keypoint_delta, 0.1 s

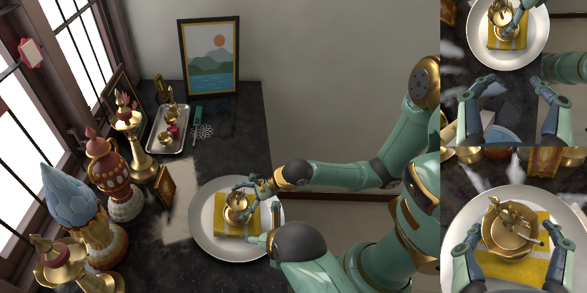R 40 574 353, -80 59 -11, -13 0 99, 73, tips 0 -44 97, 0 40 97. L 81 480 210, -10 89 44, 99 14 -4, 40, tips 0 25 96, 0 -25 97. Camera 644, -1 72 69, 100 1 0

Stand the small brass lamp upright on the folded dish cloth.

R500500500501500495499500505t500499500i500504500 L500500500505501500496499501t500500500i500499500
